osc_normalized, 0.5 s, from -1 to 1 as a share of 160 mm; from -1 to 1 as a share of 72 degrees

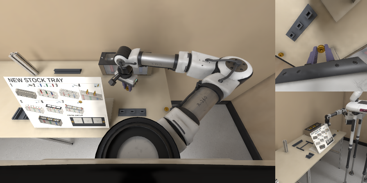R 590 58 104, 0 0 -100, 50 87 0, 24. Base. Head 0 57. Camera 239 0 613, 54 0 -84, 0 -100 0

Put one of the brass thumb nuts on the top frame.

[0.137, 0.187, 0.638, 0.001, -0.006, -0.007, 1.00, 0.000, 0.000, 0.000, 0.000, 0.000]
